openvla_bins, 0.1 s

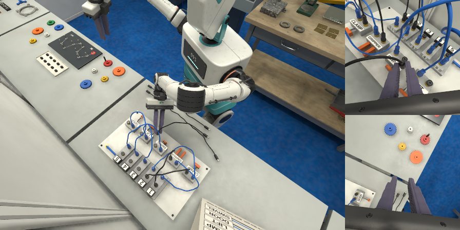R -330 -393 848, -12 45 88, 39 -80 46, 27. L -74 81 882, -9 96 27, -95 0 -32, 14. Base. Camera 1767, 0 -49 -87

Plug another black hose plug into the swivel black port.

128 128 128 128 128 128 54 127 133 127 129 141 134 1 128 128 128
